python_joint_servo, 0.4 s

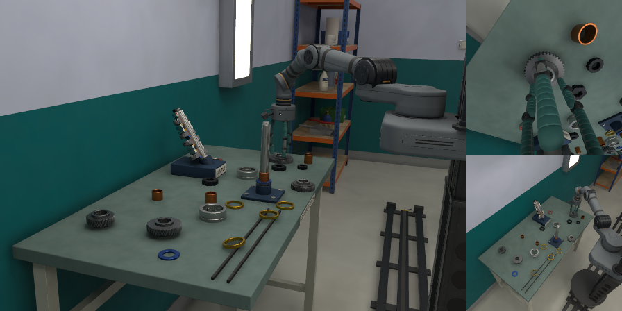R joints 27 15 75 50 -18 64 30, 568 -407 41, 0 0 -100, -100 0 0, 64. Torso joints 805. Base. Camera 114 1466 516, 33 -91 -25, -94 -34 2
arm.servo_j([0.474, 0.263, 1.310, 0.873, -0.307, 1.123, 0.528])
arm.gripper.move(0.064)
torso.move(0.805)
base.move(0.000, 0.000, 0.000)

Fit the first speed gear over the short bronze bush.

arm.servo_j([0.473, 0.266, 1.316, 0.874, -0.303, 1.113, 0.531])
arm.gripper.move(0.037)
